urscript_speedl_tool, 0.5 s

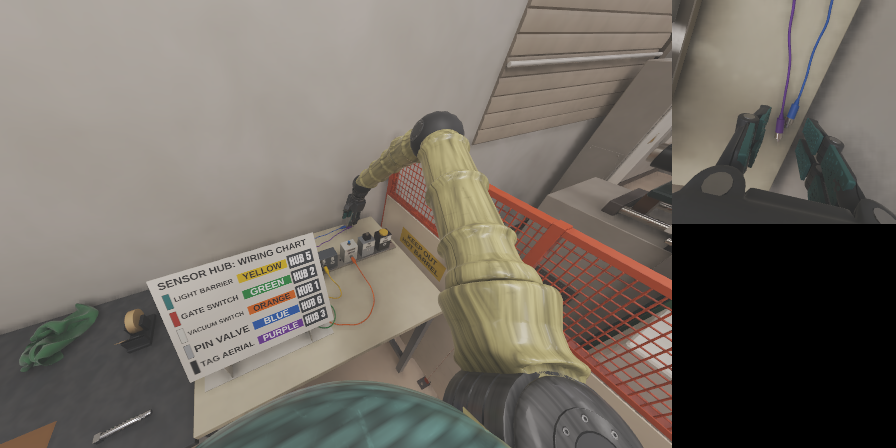R 72 736 901, -19 97 14, -52 -22 83, 45. Base. Camera 1676, 0 65 76, 100 0 0

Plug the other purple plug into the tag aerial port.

speedl(in_tool([-0.079, 0.004, 0.077, 0.03, -0.19, 0.10]), a=5)
rq_move(205)
set_base([0.000, 0.000, 0.000])
